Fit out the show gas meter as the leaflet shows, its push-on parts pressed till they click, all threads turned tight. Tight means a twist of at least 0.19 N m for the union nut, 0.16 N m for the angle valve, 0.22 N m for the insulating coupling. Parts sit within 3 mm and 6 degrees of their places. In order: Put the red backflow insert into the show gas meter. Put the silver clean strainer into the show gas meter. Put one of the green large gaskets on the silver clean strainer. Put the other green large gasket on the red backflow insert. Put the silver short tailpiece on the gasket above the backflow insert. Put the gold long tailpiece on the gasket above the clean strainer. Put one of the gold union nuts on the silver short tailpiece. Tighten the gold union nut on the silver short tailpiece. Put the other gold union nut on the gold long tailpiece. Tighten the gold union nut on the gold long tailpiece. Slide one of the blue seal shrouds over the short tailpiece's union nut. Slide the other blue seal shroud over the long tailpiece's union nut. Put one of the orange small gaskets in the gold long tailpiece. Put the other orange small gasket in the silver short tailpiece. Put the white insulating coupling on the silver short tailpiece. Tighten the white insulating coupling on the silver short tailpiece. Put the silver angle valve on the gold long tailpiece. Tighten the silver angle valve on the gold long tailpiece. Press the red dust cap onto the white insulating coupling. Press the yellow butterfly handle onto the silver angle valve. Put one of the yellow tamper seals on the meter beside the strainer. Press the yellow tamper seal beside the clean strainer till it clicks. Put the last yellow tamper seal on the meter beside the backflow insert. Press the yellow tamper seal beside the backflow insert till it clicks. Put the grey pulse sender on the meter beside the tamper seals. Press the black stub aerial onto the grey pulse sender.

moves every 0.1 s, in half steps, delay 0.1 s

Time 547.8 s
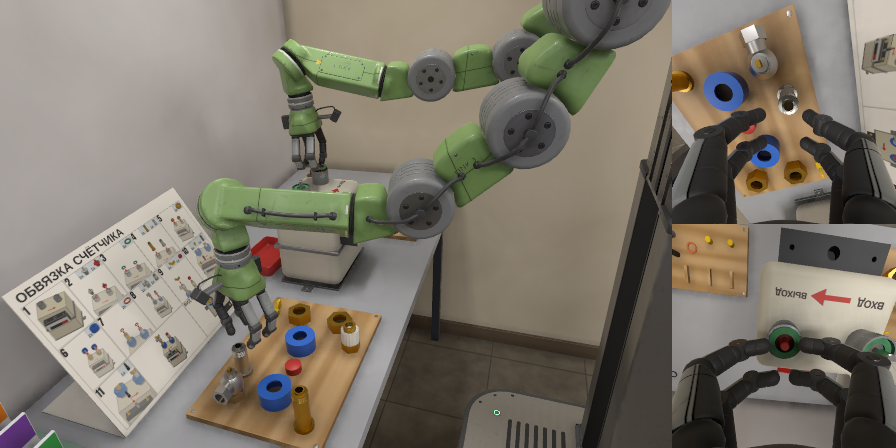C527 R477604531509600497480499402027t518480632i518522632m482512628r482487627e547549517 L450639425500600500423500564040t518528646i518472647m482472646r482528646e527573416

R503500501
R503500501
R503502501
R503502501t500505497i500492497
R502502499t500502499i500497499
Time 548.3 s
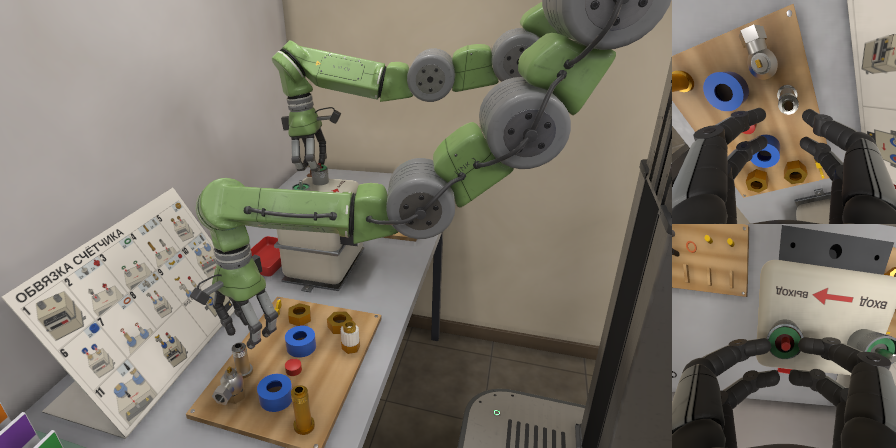C527 R477604532509600497480499402027t518480632i518522632m482512628r482487627e547550517 L450639425500600500423500564040t518528646i518472647m482472646r482528646e527573416

Rt500499500i500501500m500501500r500499500
Rt500498500m500502500r500498500
R504498500t500497500i500503500m500503500r500497500
Rt500495499i500506499m500509501r500491501
Rt500494500i500506499m500512502r500489502
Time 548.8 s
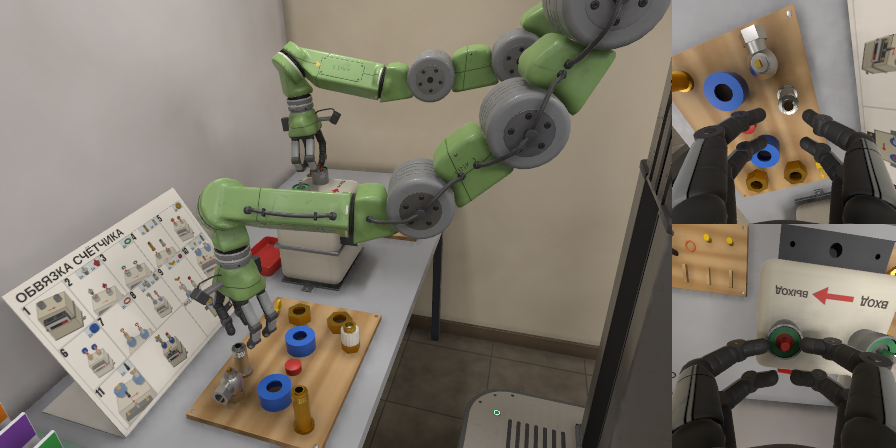C527 R477605532509600497480499402031t518477631i518524632m482514628r482485627e547550517 L450639425500600500423500564040t518528646i518472647m482472646r482528646e527573416

Ri500504499r500490502
Rt500498500i500500499m500507502r500493502
hold
hold
R502480499i500499500 L495504498
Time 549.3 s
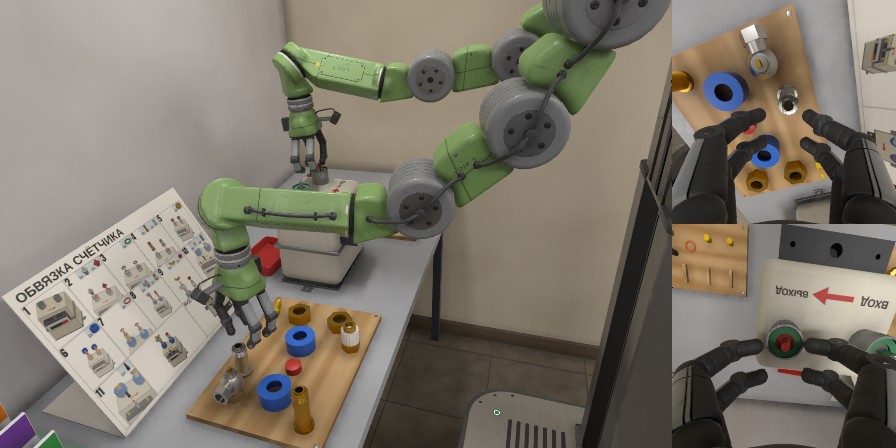C527 R477605532509600497480499402040t518472631i518528630m482526630r482474630e547550517 L450639425500600500423500564040t518528646i518472647m482472646r482528646e527573416

R501464502t500503499i500498500m500498500r500502500 L488514496
R509464511m500497499 L493526499
R523474523500504500500t500506498i500493498m500492498r500507498 L500536500
R546492544502520499500t500501500i500499500m500499500r500501500 L503534501
R565508562501536497500t500503499i500493498m500494498r500507498 L504526500
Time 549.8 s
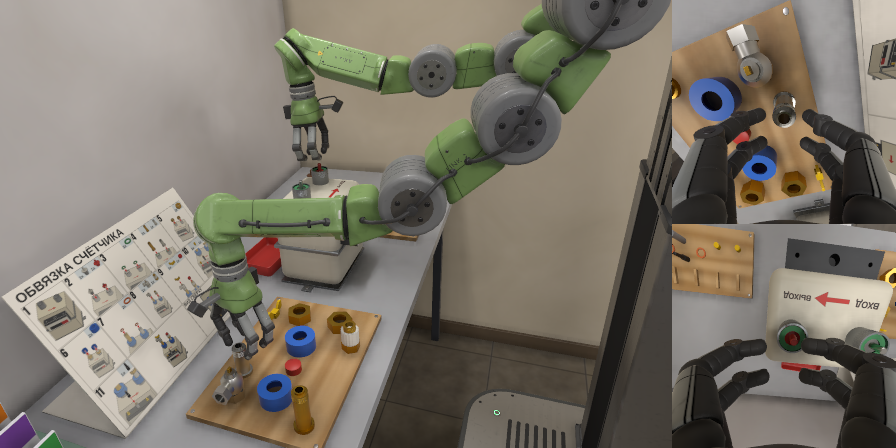C527 R479598535508600497477499403031t518477630i518524629m482522629r482477629e548548518 L448646425501600500423501564040t518528646i518472647m482472646r482528646e524572416

R575522571501550497500t500498501i500501501m500503501r500498501 L504518500
R577530572501558497500 L503514501t500498500i500503500m500502500r500498500
R577536570501562497500 L503510501t500492500i500509500m500508500r500492500
R573538567503562497500i500502501r500498501 L502506499t500489500i500512500m500511500r500488500
R573540567504562498500 Lt500488500i500513500m500511500r500488500
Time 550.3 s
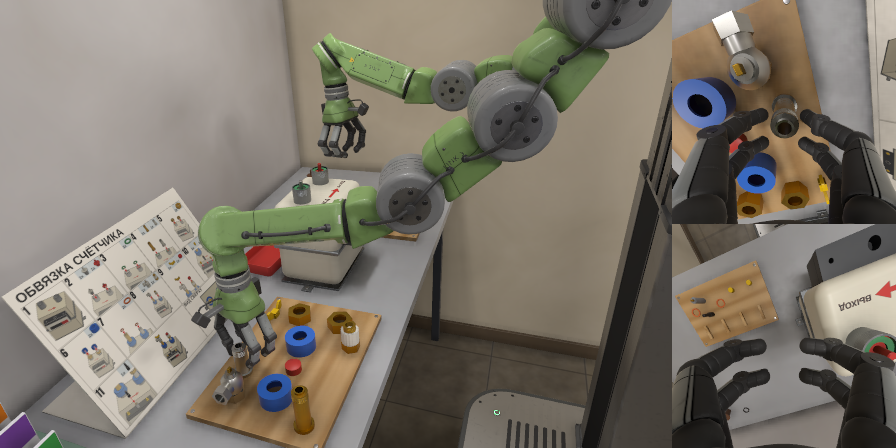C527 R499605554507600494433501426032t518475630i518524630m482524630r482476630e561558525 L448651425500600500423500564030t518523646i518476647m482476646r482524647e523571416

R572540565504562498500 Lt500498500i500504499m500502500r500497500
R572542565504560498500 Lt500494497i500511495m500508497r500492496
R571544566506560498500 Lt500487494i500521490m500516493r500484492
R569546562506560498500 Lt500483493i500524489m500520491r500480491
R569548562504560500500 Lt500484493m500514493r500486494
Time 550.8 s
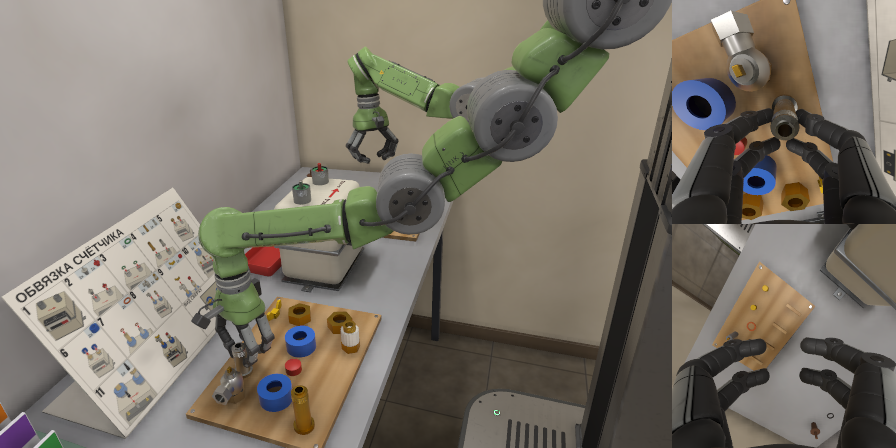C527 R517617572505600494403503475033t518475630i518524631m482524630r482476631e574569530 L448652425500600500423500564020t518518646i518482646m482492642r482507642e523571416

R568550561504560500500 Lt500482493i500525490m500511495r500489496
R568552561506562500500
R567554559507562501500 Li500525489
R567556559507562501500 L502498499
R564560556507560501500
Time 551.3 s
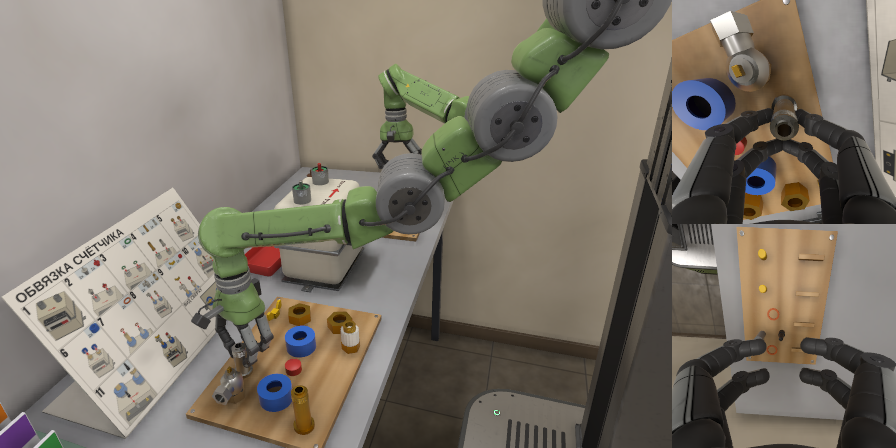C527 R535632589502600496405503532033t518475630i518524631m482524630r482476631e584578533 L448651425500600500423500564019t518518646i518482646m482493642r482505642e523571416

R558564552507556501500
R548564543505540502500
R535560533504520500500
R523552519
R509538507
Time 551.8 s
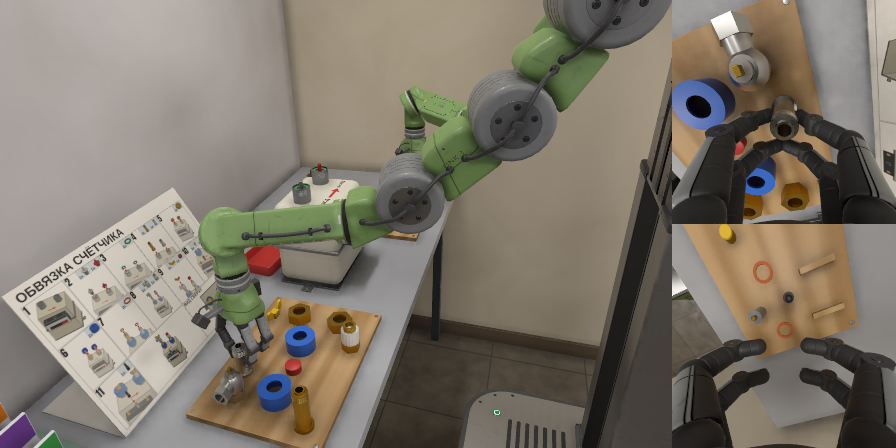C527 R548649601501600499423501564033t518475630i518524631m482524630r482476631e590581536 L448652425500600500423500564019t518518646i518482646m482493642r482505642e523571416

R504520500503500501500
R501504497
hold
hold
hold
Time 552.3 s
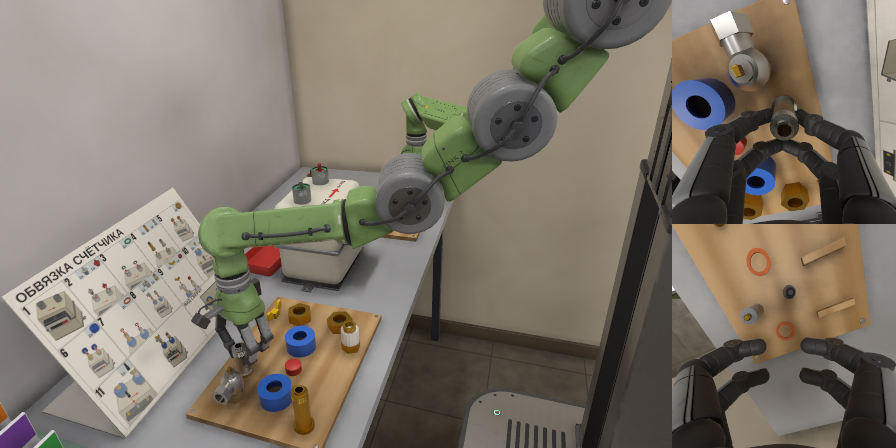C527 R549653601500600500423500564033t518475630i518524631m482524630r482476631e590581536 L448652425500600500423500564019t518518646i518482646m482493642r482505642e523571416

hold
R499498498
hold
hold
R501498497
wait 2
L503476501
L505452507
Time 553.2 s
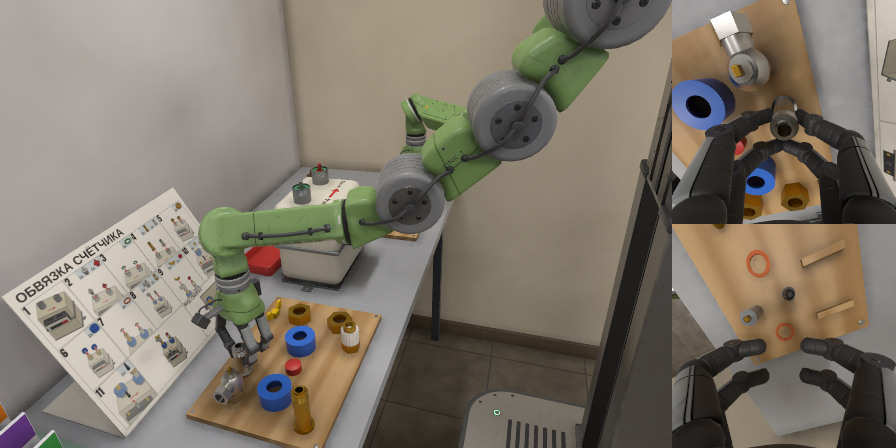C527 R548653601500600500423500564033t518475630i518524631m482524630r482476631e590582536 L448652425500600500423500564019t518518646i518482646m482493642r482505642e523571416

L510430524
L516416545
L521412563
L525414572
L526420578
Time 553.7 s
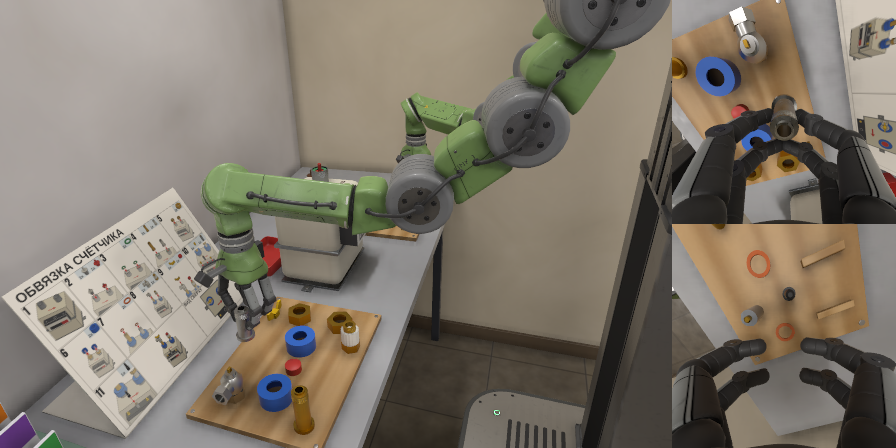C527 R548653601500600500423500564033t518475630i518524631m482524630r482476631e590582536 L451634434499600500423499564019t518518646i518482646m482493642r482505642e528573419

L526422580
L528428584
L529428585
L531430587
L530432587
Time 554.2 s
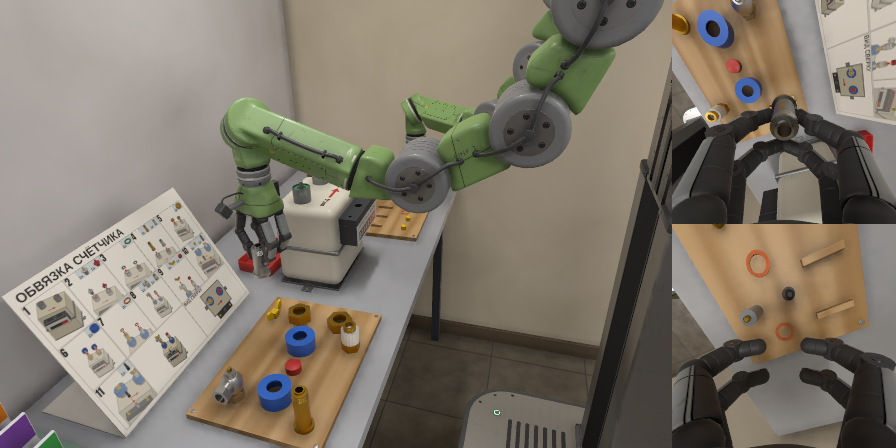C527 R548653601500600500423500564033t518475630i518524631m482524630r482476631e590581536 L458614456499600500423500564019t518518646i518482646m482493642r482505642e529568429

L530436589
L530438589
Re499500503 L530440589e496450549
Re499502503 L533440590e498440548
Re499502503 L533442590e501436549
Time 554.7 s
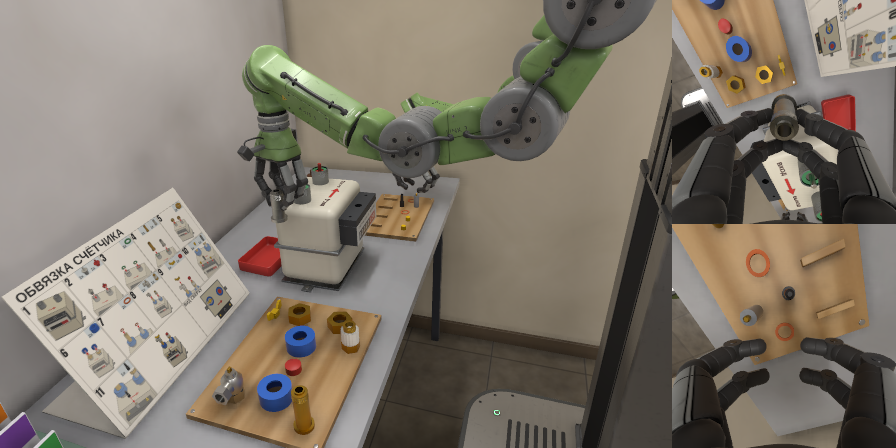C527 R548653601500600500423500564033t518475630i518524631m482524630r482476631e590582536 L466597480500600500423500564019t518518646i518482646m482493642r482505642e529558441

Re497494503 L534446592e498444553
L533450595e496452558
L533454595e497456560
L534460594e501454560
Re498494505 L534466598
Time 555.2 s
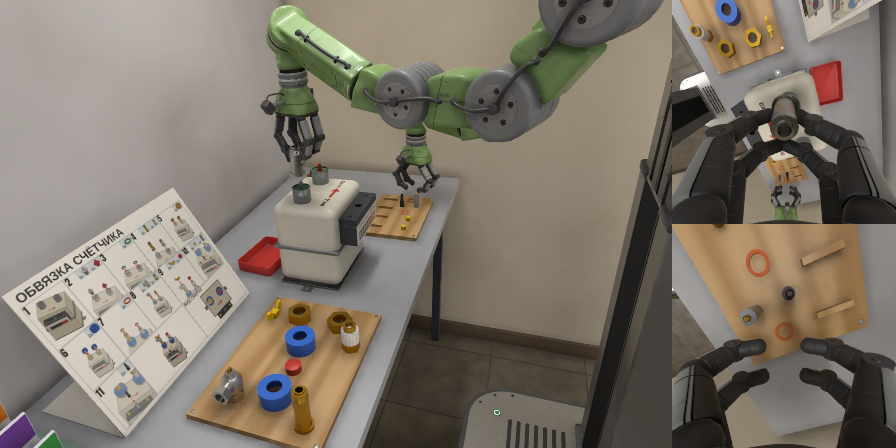C527 R548653601500600500423500564033t518475630i518524631m482524630r482476631e590582536 L475584507500600499423501564019t518518646i518482646m482493642r482505642e529544456

L534480594
L533496586
L524518564
L515534541
L508542518
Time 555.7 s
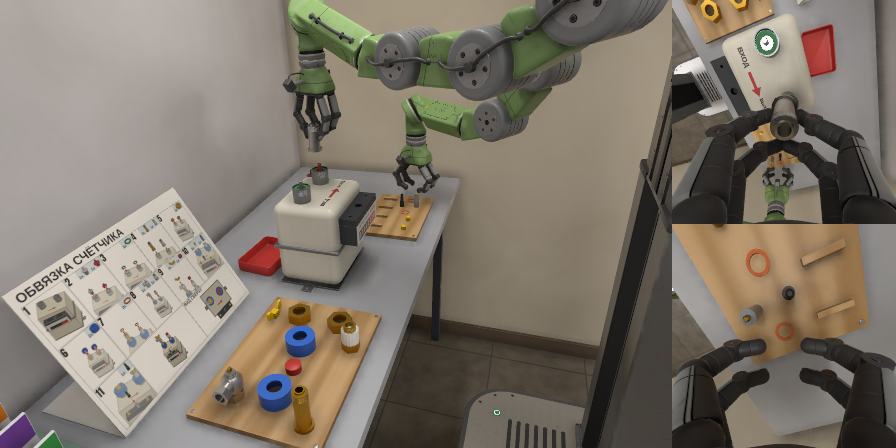C527 R549653601500600500423500564033t518475630i518524631m482524630r482476631e590581536 L483582531500600499423501564019t518518646i518482646m482493642r482505642e530532471

L503538503
L502522495
L502506495
hold
hold
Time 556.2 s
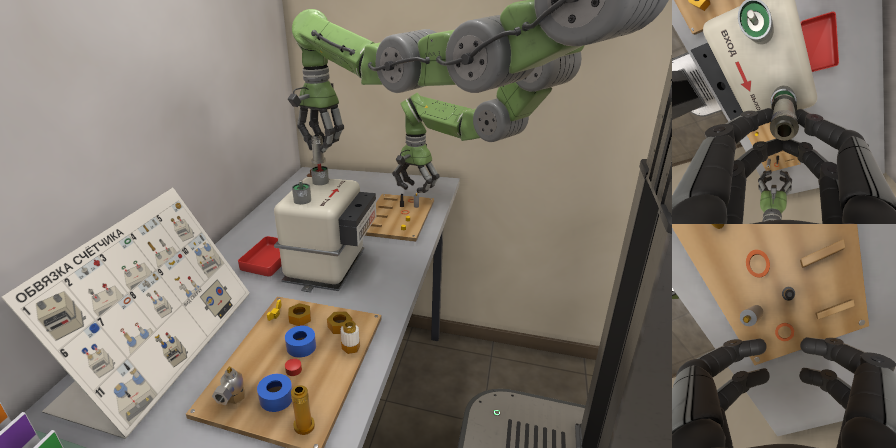C527 R548653601500600500423500564033t518475630i518524631m482524630r482476631e590581536 L483589534500600500423500564019t518518646i518482646m482493642r482505642e530534473

hold
hold
L501496493
L502496490
hold
L502496495
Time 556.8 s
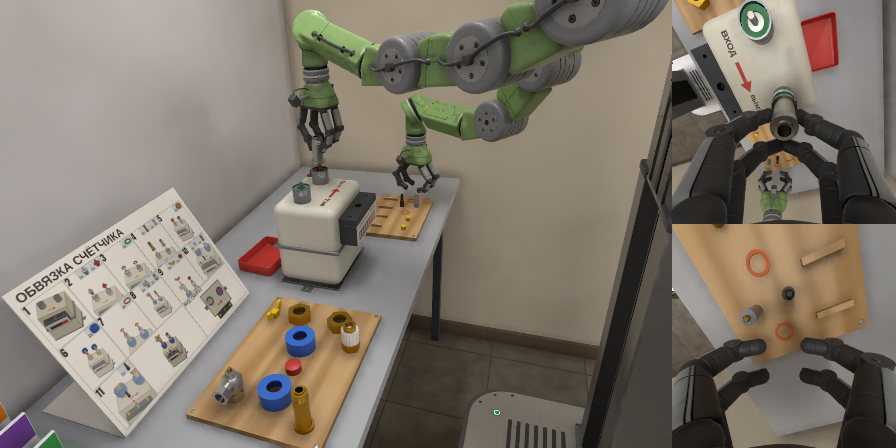C527 R548653601500600500423500564033t518475630i518524631m482524630r482476631e590581536 L483590534500600500423500564019t518518646i518482646m482493642r482505642e531535472

hold
hold
L502498495502500499500
L502500495504500500500
L504506494507500506500
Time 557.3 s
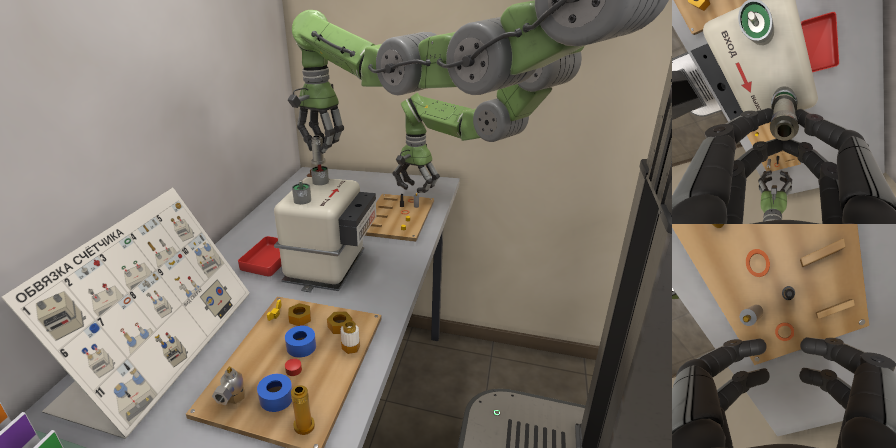C527 R548653601500600500423500564033t518475630i518524631m482524630r482476631e590581536 L483590533500600500423500564019t518518646i518482646m482493642r482505642e530536472

L507510491509500511500
L507512491512500513500
L508510492512500513500
L506508493506500508500
L502506495502500504500
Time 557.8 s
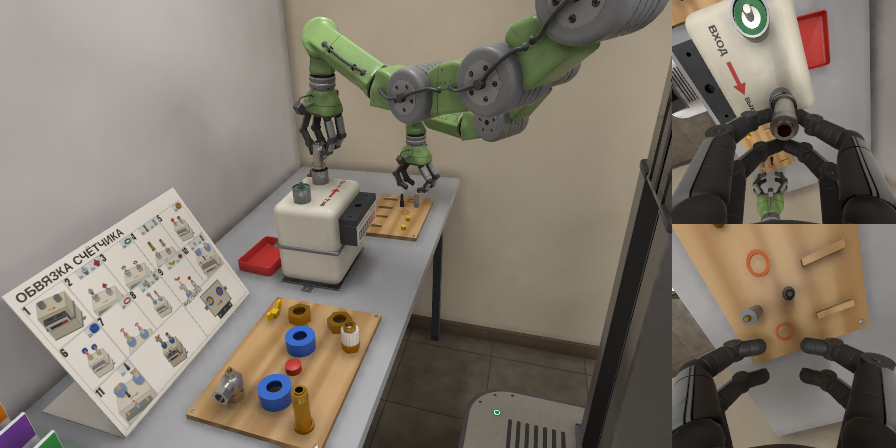C527 R548653601500600500423500564033t518475630i518524631m482524630r482476631e590581536 L484593533492599509424488564019t518518646i518482647m482493642r482505642e535548467

L503504497
L505504496
L501500497495500493500
L497500499491500489500
L494502500488500486500
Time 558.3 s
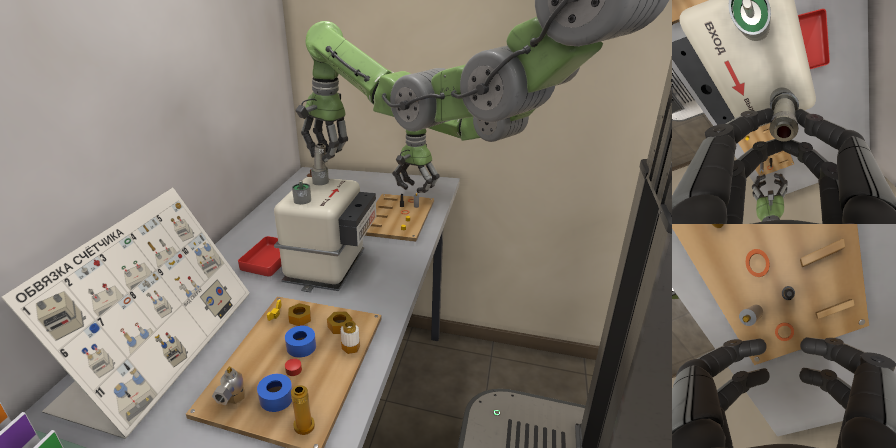C527 R548653601500600500423500564033t518475630i518524631m482524630r482476631e590581536 L484594533492599508424488564019t518518646i518482646m482493642r482505642e535549467

L494502500488500487500
L497500497494500492500
L502500495
L502500495500500500500
hold
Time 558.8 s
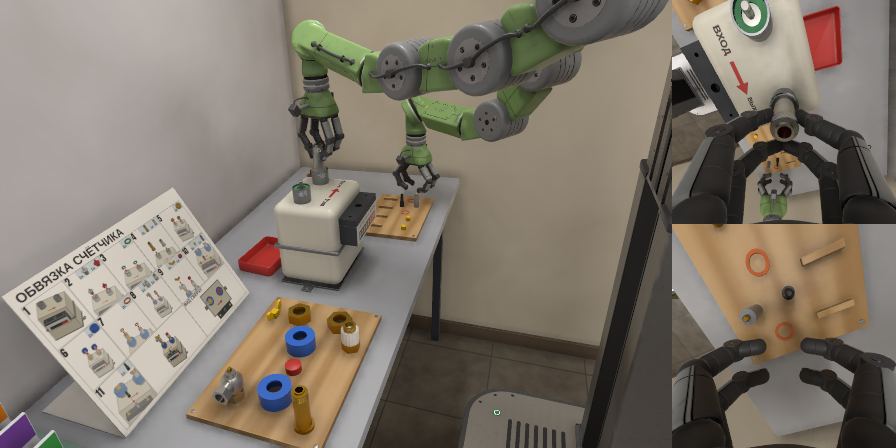C527 R548653601500600500423500564033t518475630i518524631m482524630r482476631e590581536 L483594533501600501423500564019t518518646i518482646m482493642r482505642e530538471

hold
L502496495
L502492495
L502492495
hold
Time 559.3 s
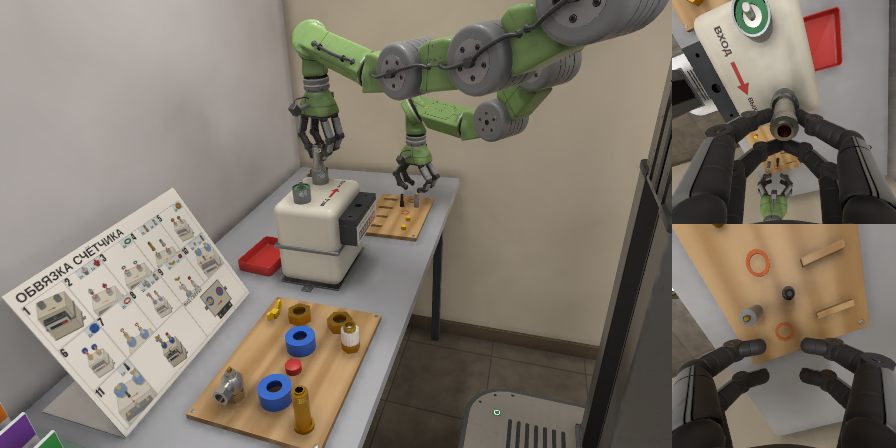C527 R548653601500600500423500564033t518475630i518524631m482524630r482476631e590581536 L483594533501600501423500564019t518518646i518482646m482493642r482505642e531537471

hold
L503494497
hold
Lt500482492i500525490r500490495
L503496497
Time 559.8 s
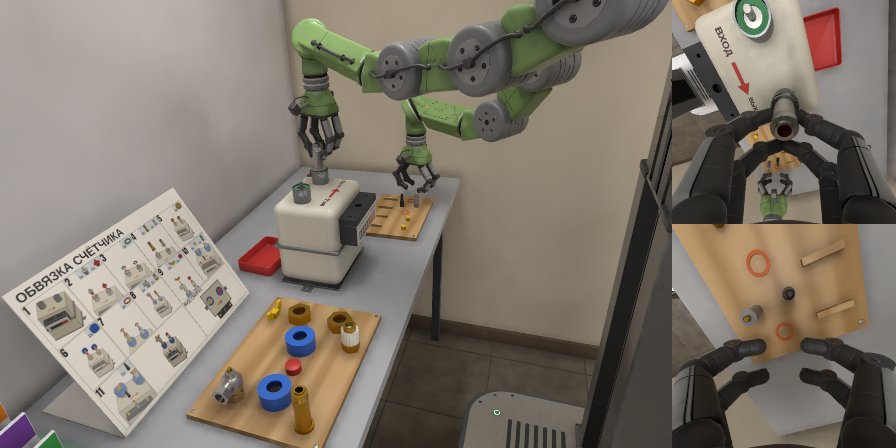C527 R548653601500600500423500564033t518475630i518524631m482524630r482476631e590581536 L483594533501600501423500564019t518518646i518482646m482493642r482505642e531537471

hold
hold
L503494497504500505500
L507492495511500511500
L510494492512500513500
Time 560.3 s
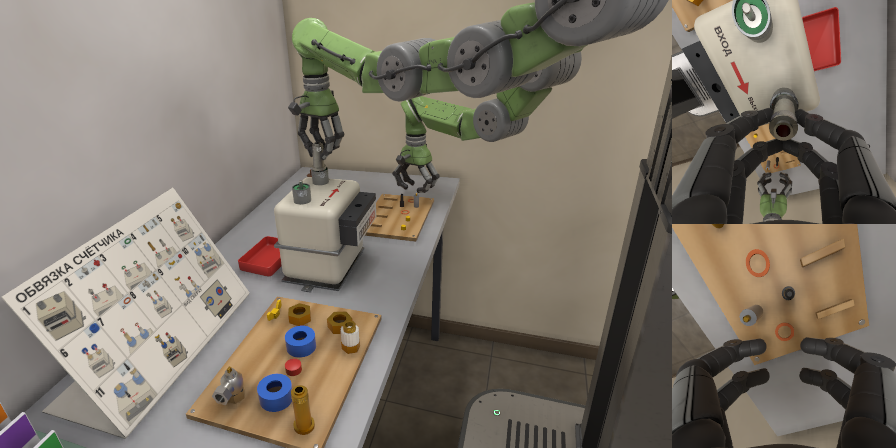C527 R548653601500600500423500564033t518475630i518524631m482524630r482476631e590581536 L483593534499600502423498564019t518517646i518482647m482493642r482505642e531539471

L507496491510500513500
L504500494508500508500
L503504497
L503504497
L504502494
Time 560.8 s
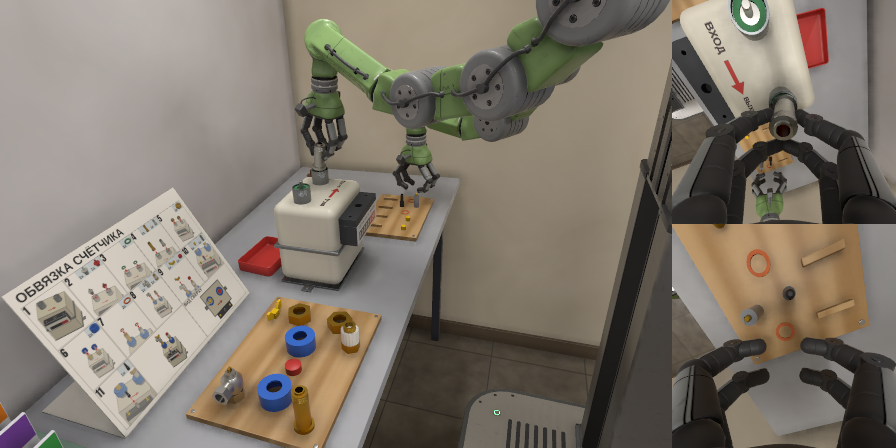C527 R549653601500600500423500564033t518475630i518524631m482524630r482476631e590581536 L484593533491599510424487564019t518517646i518482647m482493642r482505642e536549466

L501502497493500494500
L498500501489500489500
L494500502488500487500
L494500500490500487500
L497498499494500492500
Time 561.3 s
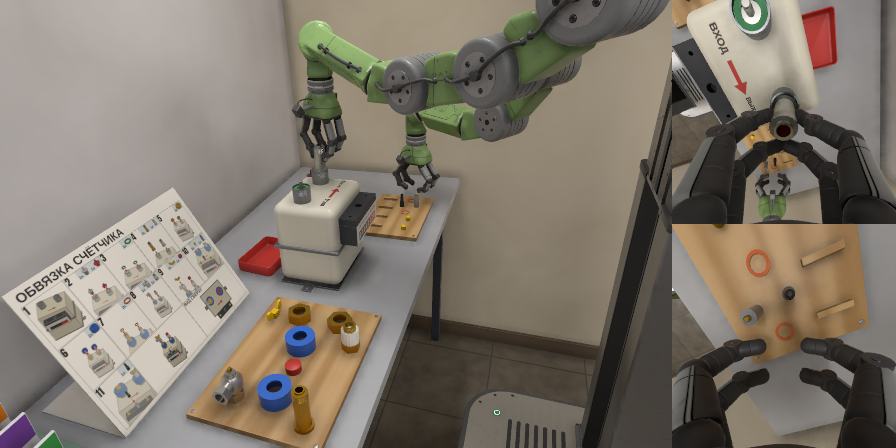C527 R548653601500600500423500564033t518475630i518524631m482524630r482476631e590581536 L484595533498600503423496564019t518517646i518482647m482493642r482505642e532541470

hold
L505496496
hold
hold
hold
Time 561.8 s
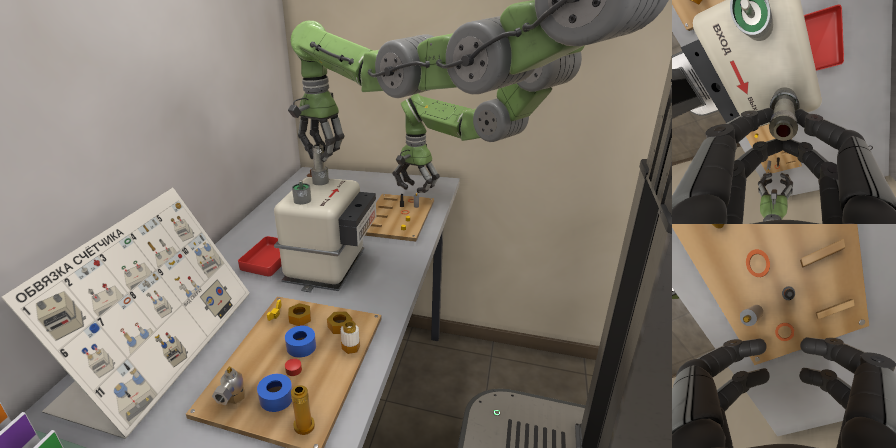C527 R548653601500600500423500564033t518475630i518524631m482524630r482476631e590581536 L484595534502600501423501564019t518517646i518482647m482493642r482505642e530536472

Lt500487495i500520492m500509496r500492496
Lt500495499i500507498m500503499r500497499
L502496495t500501500i500499500m500499500r500501500
Lt500501500m500499500
Lt500501500i500498500m500498500r500502500
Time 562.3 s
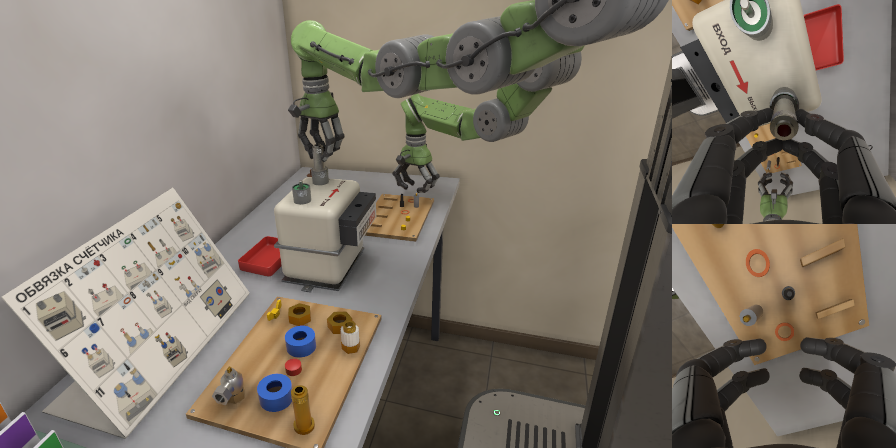C527 R548653601500600500423500564033t518475630i518524631m482524630r482476631e590581536 L484595534502600501423501564023t518519647i518480647m482492643r482506642e530536472

L503494497t500499500i500501500m500501500r500499500
L503476497t500502499i500498500m500498500r500502500
L502456495t500508499i500493499m500488501r500514502
L501442493t500510500i500491499m500484503r500518503
L500442485t500506500i500493499m500485503r500517503
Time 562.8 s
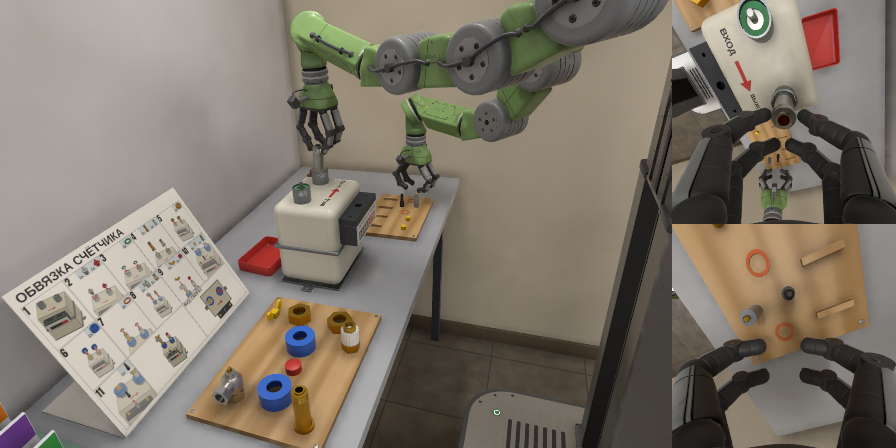C527 R548653601500600500423500564033t518475630i518524631m482524630r482476631e590581536 L483588534501600501423500564032t518524646i518476647m482486643r482513643e530535472

L500460459i500497500m500490503
L500482431r500506501
L498498406r500503501
Re497500503 L498510390r500502501e513536432
Re497502503 L498518386m500499500e519522425
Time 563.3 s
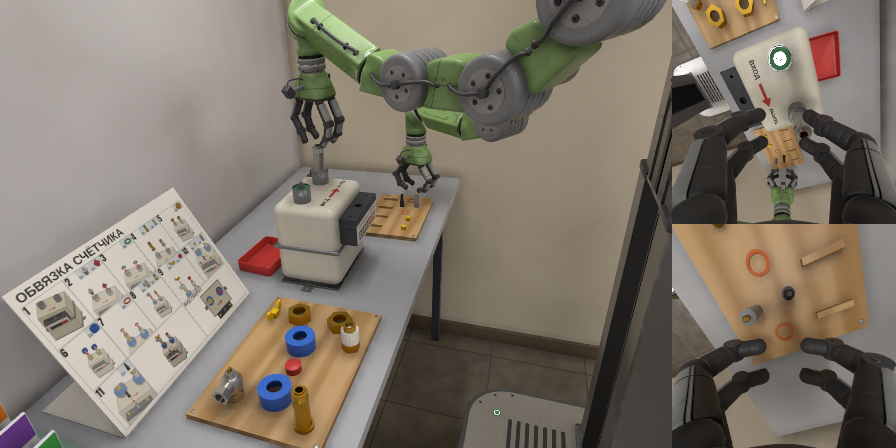C527 R548653601500600500423500564033t518475630i518524631m482524630r482476631e590581536 L483582518501600502423499564040t518528646i518471647m482473647r482527646e531540464

Re497502503 L498522386e523512425
Re497502503 L499526388e523516430
Re497502503 L498528390e524518432
Re496490506 L496530391e523516436
Re496486506 L495532389e525518440
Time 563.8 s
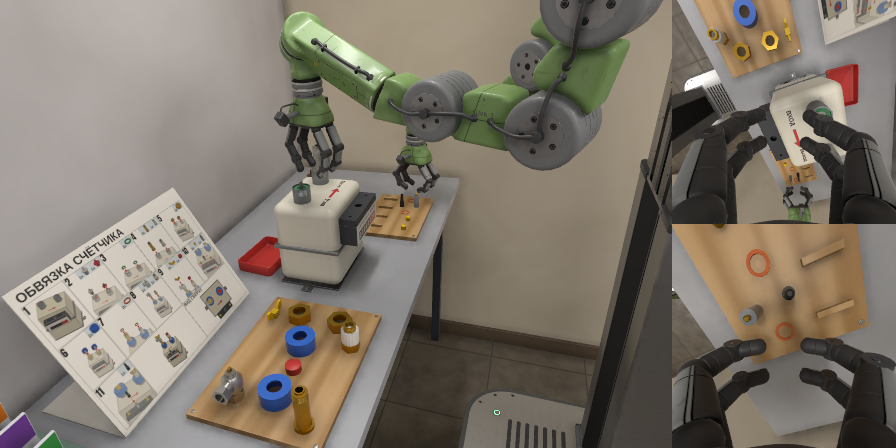C527 R548653601500600500423500564033t518475630i518524631m482524630r482476631e590582536 L482588489501600502423499564040t518528646i518472647m482472647r482528647e538547443

Re496486506 L497532389
Re496486506 L498534390
Re496486506 L498536390496500502500
Re496486506 L498536390
Re496486506 L498538390
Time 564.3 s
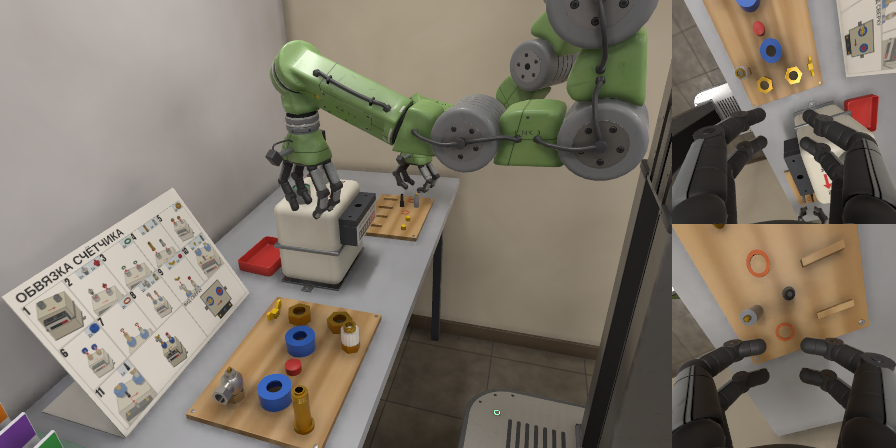C527 R548653601500600500423500564033t518475630i518524631m482524630r482476631e590582536 L481597460500600501423499564040t518528646i518472647m482472647r482528647e547553427

L496540391
L497540393
L498540395
L499542397
L499542397
